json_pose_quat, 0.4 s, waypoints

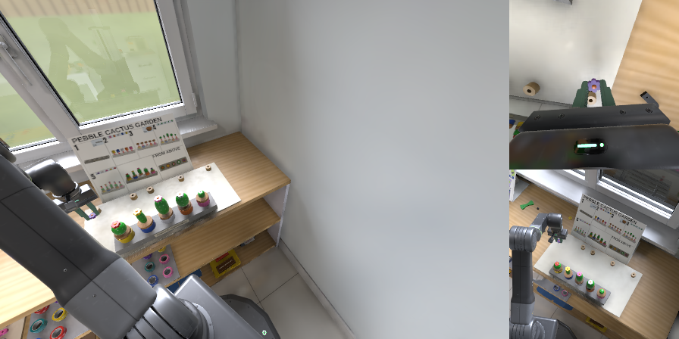R 645 -35 61, 0 0 -100, 10 99 0, 21. Base. Camera -119 -67 702, 43 -59 -69, -81 -59 0
{"arm": {"position": [0.645, -0.035, 0.061], "rotation": [0.002, 0.051, 0.999, -0.001], "gripper": 0.021}, "base": [0.000, 0.000, 0.000]}

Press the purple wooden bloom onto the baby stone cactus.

{"arm": {"position": [0.554, -0.130, 0.120], "rotation": [0.000, 0.015, 1.000, -0.002], "gripper": 0.011}}
